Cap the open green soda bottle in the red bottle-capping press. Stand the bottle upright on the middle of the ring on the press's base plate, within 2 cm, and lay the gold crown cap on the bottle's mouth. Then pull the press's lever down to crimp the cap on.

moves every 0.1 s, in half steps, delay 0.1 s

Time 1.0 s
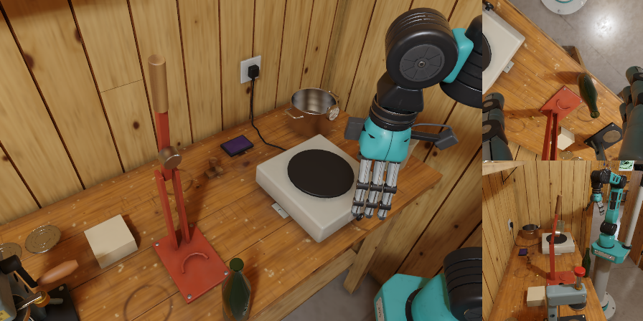C544 R553600344500600500483500402106t500436622i519562623m500562623r481562623

hold
R492508496500500503500t500503500i500496500m500496500r500496500
R481518493501500507500t500507500i500493500m500493500r500493500
R463534487503502513500t500510500i500490500m500490500r500490500
R448546481504502517500t500511499i500490499m500490499r500490499
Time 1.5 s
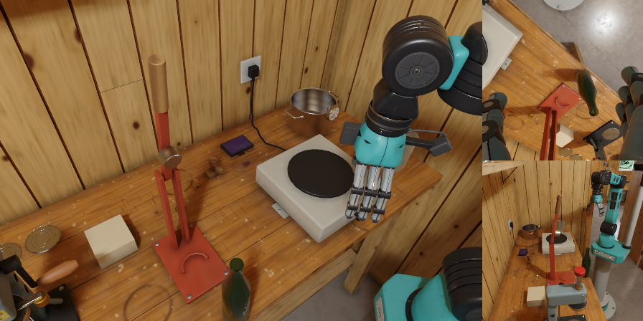C544 R549603343495600502482501402098t500442622i519555624m500555624r481555624

R435556476505502522500t500510499i500489499m500489499r500489499
R431560474505504525500t500508500i500489500m500489500r500489500
R430564473503504526500t500506500i500489500m500489500r500489500
R431564474503502526500t500505500i500489500m500489500r500489500
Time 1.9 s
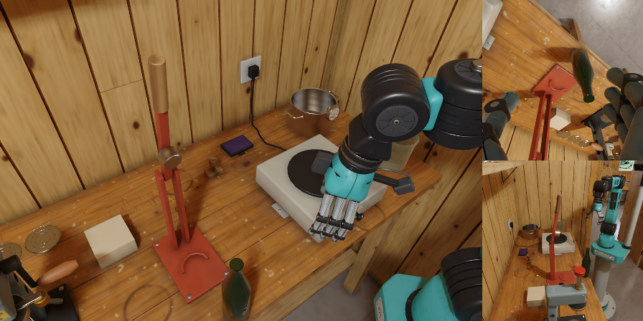C544 R534616338479598506480501402076t500452622i519543623m500543623r481543623

R430564473505502527500t500506500i500495500m500495500r500495500
R430566473505502527500t500508499i500495500m500495500r500495500
R433562473503502526500t500509499
R438558476502502524500t500502500i500497500m500497500r500497500
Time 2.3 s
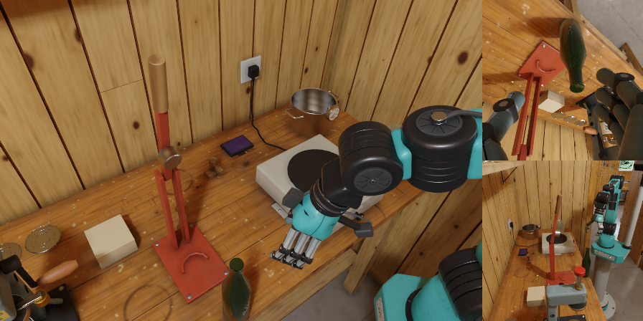C544 R521628333464593509478501402064t500457622i519536623m500536623r481536623

R448548481502502521500t500515499i500490499m500490499r500490499
R463536487503502516500t500501500i500499500m500499500r500499500
R479520491t500503500i500501500m500501500r500501500
R492508496
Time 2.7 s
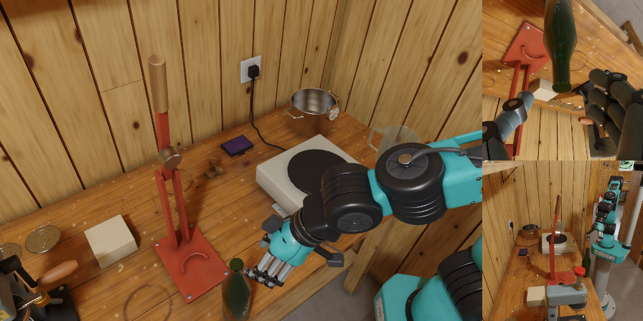C544 R511637329452587512477500403053t500464622i519532623m500532623r481532623

hold
hold
R498502501i500499500m500499500r500499500
R490516506t500504500i500496500m500496500r500496500
R476534512t500505500i500495500m500495500r500495500
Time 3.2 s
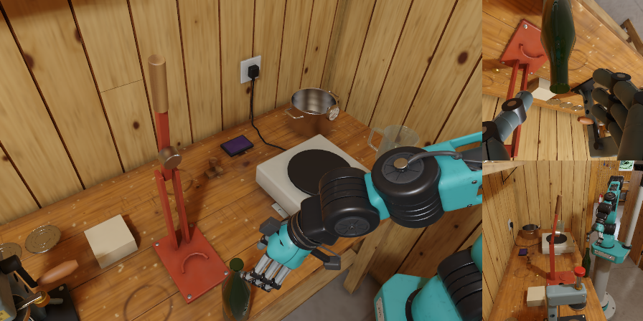C544 R510637329452587512477500403054t500464622i519533623m500533623r481533623

R468544514498500501500t500505500i500495500m500495500r500495500
R465546514t500505500i500496500m500496500r500496500
R468542511i500499500m500499500r500499500
R472534508t500512498i500494499m500494499r500494499
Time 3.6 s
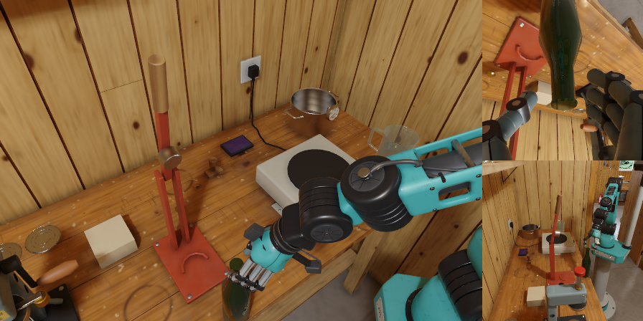C544 R503647332452587511477500403044t500469622i519528623m500528623r481528623

R485520504t500502500i500499500m500499500r500499500
R494506502t500506499i500496500m500496500r500496500
Rt500497501i500501501m500501501r500501501
hold
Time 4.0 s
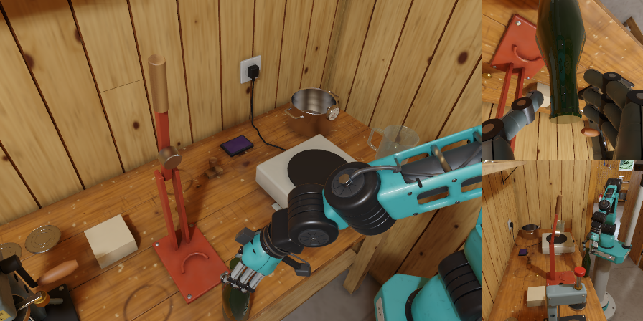C544 R500650333451587511477500403036t500475621i519525623m500525623r481525623

Rt500501500i500499500m500499500r500499500
Rt500505500i500495500m500495500r500495500
Rt500509500i500491500m500491500r500491500
Rt500505500
Rt500509498i500495499m500495499r500495499
Rt500520491i500490496m500489496r500490496
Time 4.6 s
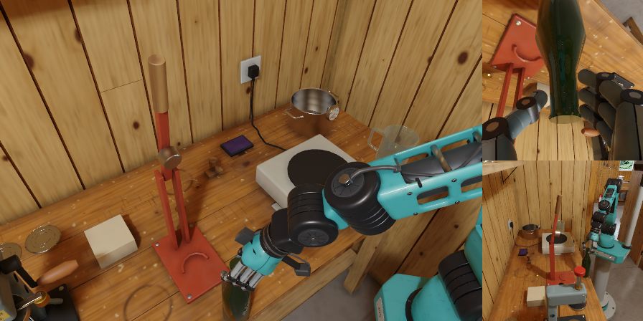C544 R501650333451587511477500403026t500479622i519519623m500520624r481519623

Rt500529484i500486494m500484493r500486494
Rt500526485m500482493
R500496500t500525487i500486495m500478492r500491497
R500482500i500484495m500477492r500495499
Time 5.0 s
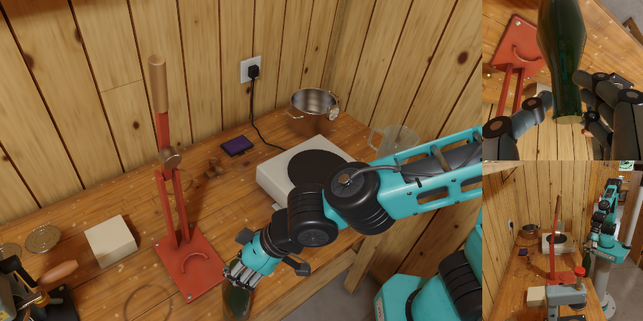C544 R501650333452587511477499403021t500485620i519516622m500521623r481509619

R498464501t500523488
R492450509501506502500r500497499
R480446520501512502500t500520490i500485494r500498499
R463460537502514499500t500519491i500486494m500477492r500499500
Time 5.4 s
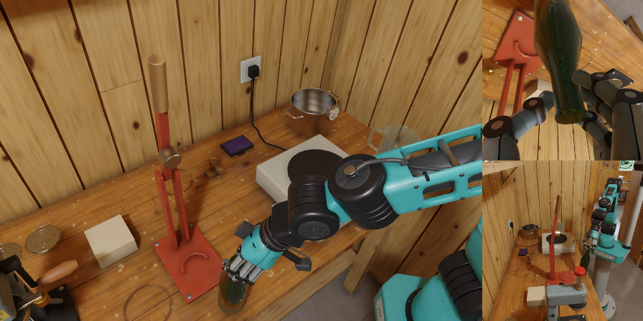C544 R499643334452587512474500403021t500486619i519516623m500522624r481508620

R449476551502516499500t500517492i500487495m500478492r500500501
R443488559501518502500
R441494560501518502500t500516493i500488495m500479493
R443502559501516502500t500515494m500480493
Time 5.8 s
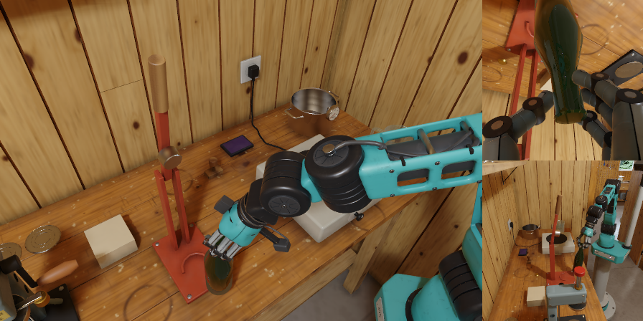C544 R489639345454587519463500407021t500486620i519516622m500522624r481508621

R447510555500514500500i500489496r500501499
R457510545501512502500t500514494i500490496m500481493
R469510531501508502500t500514494m500482494r500502500
R486504514501504502500i500491497
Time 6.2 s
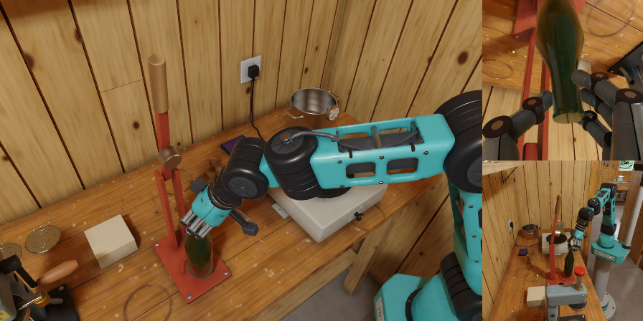C544 R479641355456587523455500411022t500485620i519515622m500521624r481508620

R497500505500502500500
Rt500514495
hold
R500498500
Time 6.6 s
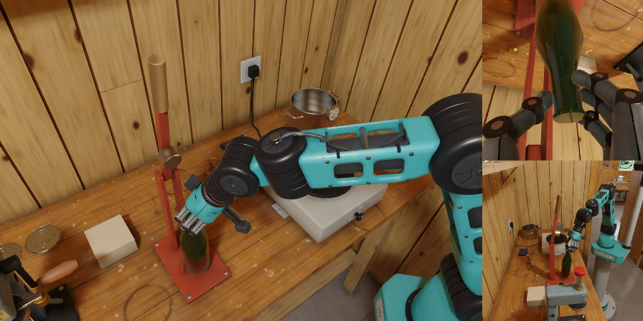C544 R477642357456587524453500412022t500485621i519515622m500521624r481510621

R497506505493500498500
R496512511488500495500t500513494i500492497m500484494
R498514513489500493500t500513495i500493497
R499514508493500498500t500512495m500485495
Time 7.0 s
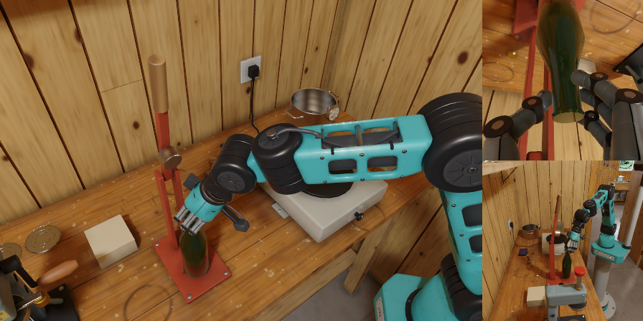C544 R477644359458589519453496412022t500484621i519515622m500521624r481510621

R497514505497500500500r500501500
R498510504t500511495i500494498
R500504503
R503500500
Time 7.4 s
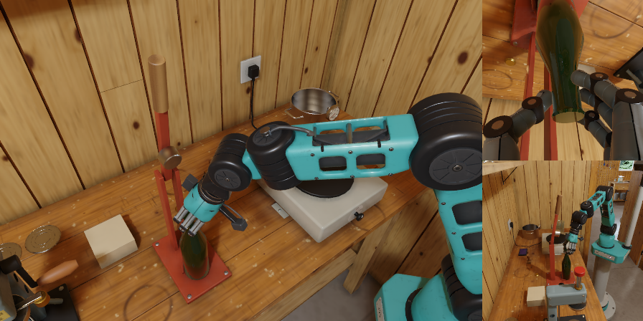C544 R476647360459590517453495412022t500484621i519515622m500521624r481510621

Rt500513495r500499500
Rt500515494i500492497m500483494r500497499
R500504500t500514495i500495498
Rt500507499i500501501m500490498r500507504
Rt500487506i500523506m500508503r500533507
Rt500465505i500556497m500530503r500558500
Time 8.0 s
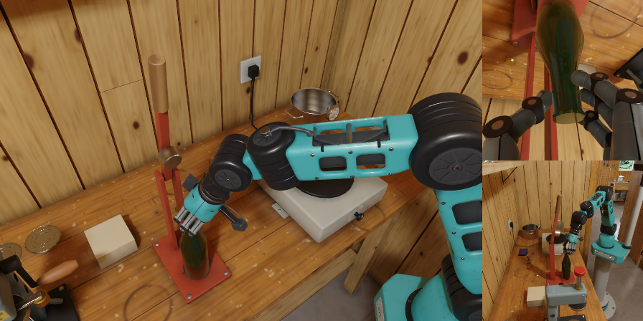C544 R476647360459590517453495412023t500484621i519516622m500522624r481513623

Rt500459502i500564487m500538499r500562489
Rt500461496i500544486m500530497
Rt500476495i500520490m500519496r500522488
Rt500486496i500510493r500511493
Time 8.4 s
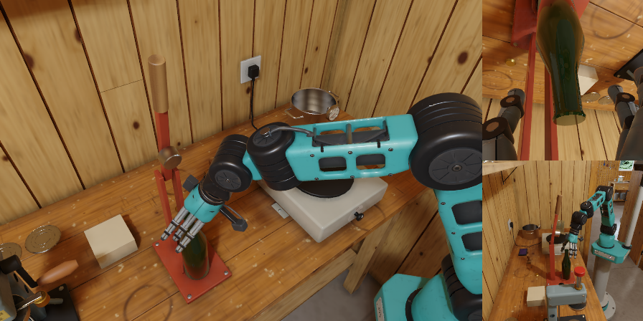C544 R476647360459590517453495412095t500446625i519576616m500556625r481575617

Rt500493497i500508494r500509493
R502496499t500498498i500507495m500499499
R509484495t500503499m500495500
R521470490t500507499m500492499
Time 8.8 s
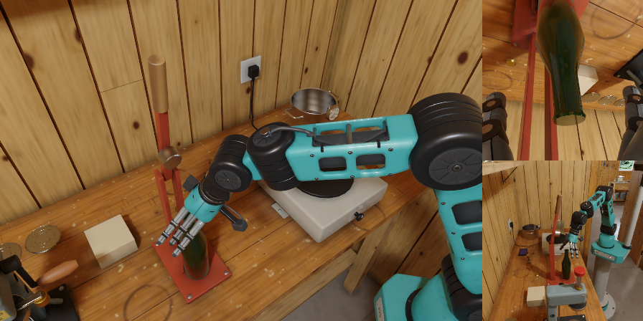C544 R477647359459590517453495412106t500438622i519586609m500561624r481585610

R532460489497500500500t500509499m500490499
R539456496493500501500t500511499m500490499
R549462530487502500500t500509500m500490500
R554474564484502500500t500508500m500489497
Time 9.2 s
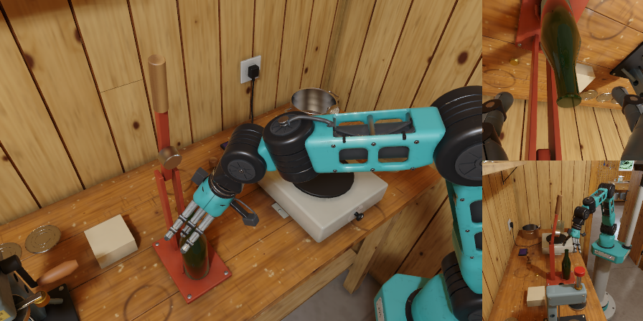C544 R482639358459590515453493412089t500447622i519585610m500551623r481586609

R549496589486504499500t500506500m500488493
R537514600489506499500t500506498m500488489
R522534604489508499500t500507496m500490489
R510546602492508499500t500508493m500490492
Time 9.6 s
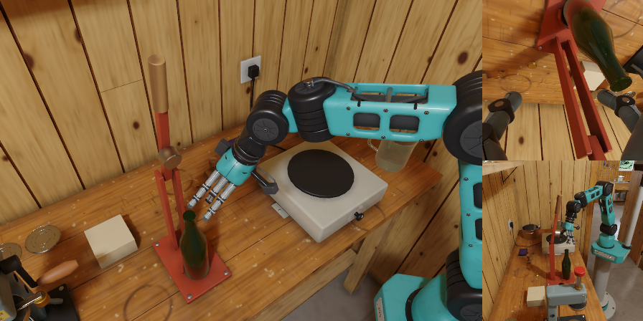C544 R493639377459591507449484415064t500455621i519585610m500534615r481586609

R495558596492510499500t500508491m500497496
R482562591492510499500t500509488m500497498
R470570583493510501500t500510491m500497499
R460574573494512502500t500508495m500497500
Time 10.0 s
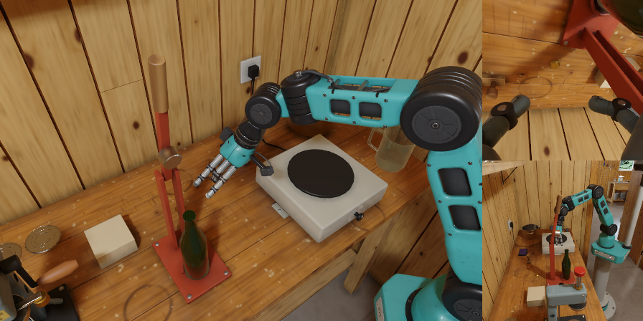C544 R491651397460592504444479420047t500466611i519585610m500528609r481586609

R448578559494512502500t500502503m500495499
R440580550494510502500t500505503i500499501m500485494r500498501
R433580533494508502500t500496500i500501499m500500501r500500499
R426582518494508502500t500500498m500503502r500501499
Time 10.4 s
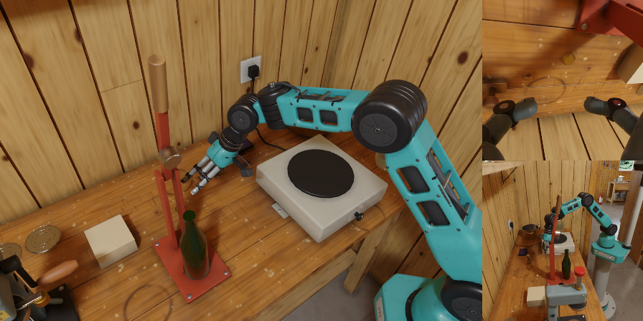C544 R482665408460591503439475425036t500471610i519585610m500522608r481585609

R422580501495506504500t500501498i500502498m500507503
R421578491497504505500
R422572482497504505500
R428566480497504505500i500503497
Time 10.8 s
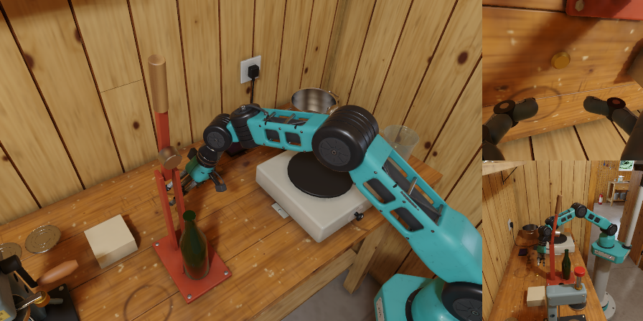C544 R466682410458591501436471429038t500472608i519584610m500524609r481586608

R442554481
R461536485498502504500
R481518493
hold
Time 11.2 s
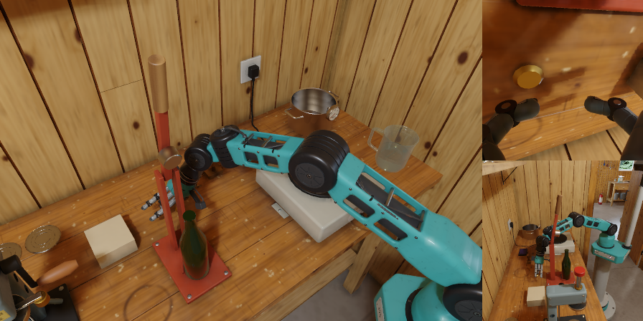C544 R453694406456590500435468431037t500473608i519584610m500525609r481586608

R500500500
hold
R500502500
R500510500
R502522499
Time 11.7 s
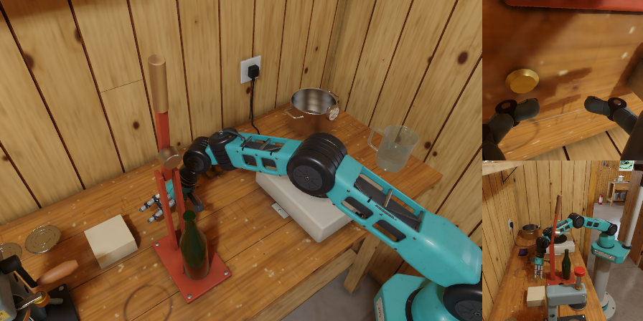C544 R453695405455589500435467431037t500473608i519584610m500525609r481586608

R502528499
R502526499
R506518500
R508510501
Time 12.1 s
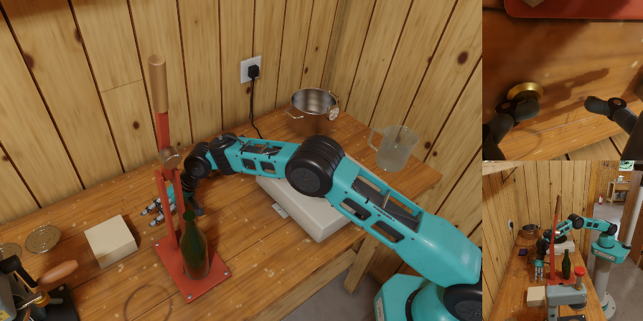C544 R453699405455589500435467431037t500473608i519584610m500525609r481586608

R517510504
R525510508
R540508513
R552506519
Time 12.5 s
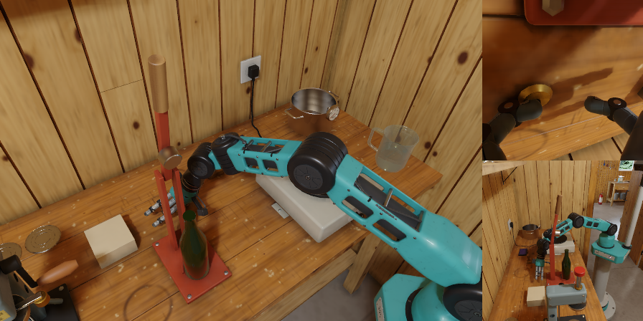C544 R457700406455589501435468431034t500476606i519584610m500525609r481586608

R558504522
R559500523
R558500522
R558500522
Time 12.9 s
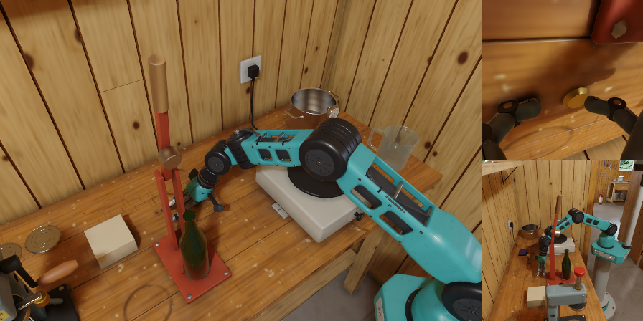C544 R469700411455589500435468431036t500474608i519584610m500525609r481586608

R556500520
R555500522t500498500
R551500520
R541498515t500499500
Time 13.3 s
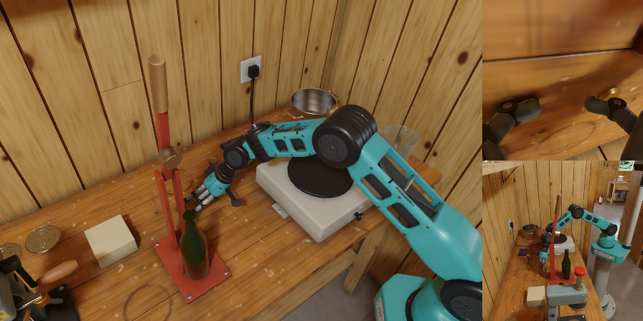C544 R479700415455589500435468431036t500473608i519584610m500525609r481586608

R527488511499500498500
R515480508500498494500
R508484512506494482500t500501500
R506494513510490471500
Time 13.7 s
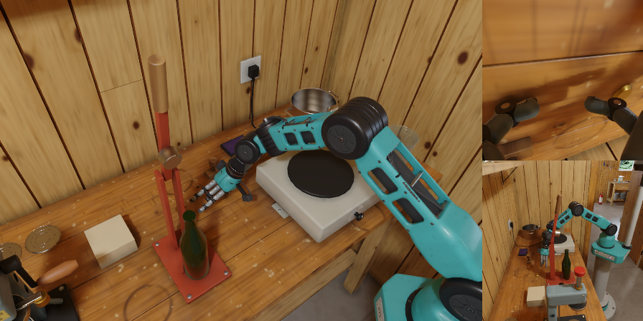C544 R486698418457590500435469431037t500473608i519584610m500525609r481586608

R506500513510488465500
R507500515510486465500
R506502513510488468500
R506502510509490474500
